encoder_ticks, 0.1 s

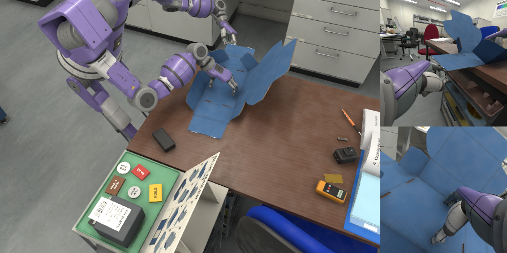R joints 57 -2 -68 92 -6 -85 60, 435 147 756, 2 1 -100, 99 16 2, 89, tips 15 -5 124, 21 99 126, 4 99 125, -12 100 121. L joints 19 41 27 46 107 -82 -64, 320 465 696, 6 -68 -73, -98 10 -18, 0, tips 33 -78 95, 29 -109 121, 5 -40 64, -10 -37 59. Torso joints 409. Base. Camera 768 -765 1771, -29 52 -80, 90 44 -4
2698,2024,1276,3092,1974,1079,2735,89,15,-5,124,21,99,126,4,99,125,-12,100,121,2267,2517,2361,2571,3266,1114,1319,0,33,-78,95,29,-109,121,5,-40,64,-10,-37,59,409,0,0,2048

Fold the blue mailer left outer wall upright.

2691,2029,1269,3083,1966,1093,2743,88,18,-4,124,21,99,126,4,100,126,-13,100,121,2267,2520,2363,2577,3270,1103,1315,0,33,-78,95,30,-110,121,5,-40,64,-10,-37,59,408,0,0,2048
